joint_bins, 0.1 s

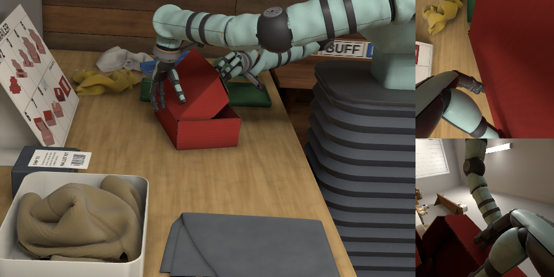R joints 9 35 -36 102 -25 33 22, 417 -60 143, 63 69 -36, -3 49 87, 47, tips 7 -12 102, 20 47 107, 4 49 107. L joints 72 13 -62 48 -139 89 148, 540 16 90, -29 37 -88, -55 69 47, 81, tips 13 10 103, 17 -80 106, 3 -90 105. Torso joints 311. Base. Camera 569 1490 645, -8 -91 -40, -100 5 7

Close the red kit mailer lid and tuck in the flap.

129 132 125 132 132 117 138 149 128 128 128 128 128 128 128 129 128 128 128 128 129 128 128 130 255 128 128 128 128 128 128 128 128 128 128 128 128 128
